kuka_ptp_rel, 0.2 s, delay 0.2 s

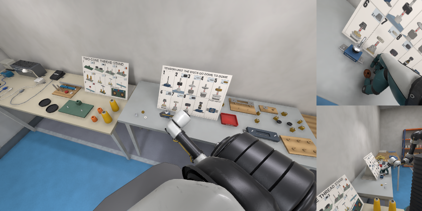R joints -13 18 109 -13 -73 55, 356 -382 2, 0 0 -100, 69 -72 0, 24, tips 17 20 107, 16 74 108, 7 44 74, -10 40 66, -21 39 60. Torso joints 440. Base. Head -32 50. Camera 56 -45 688, 54 -34 -77, -53 -85 0

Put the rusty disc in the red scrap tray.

PTP_REL {A1 0.01, A2 -0.20, A3 -0.35, A4 -0.18, A5 0.34, A6 0.01}
GRIP(24.5)
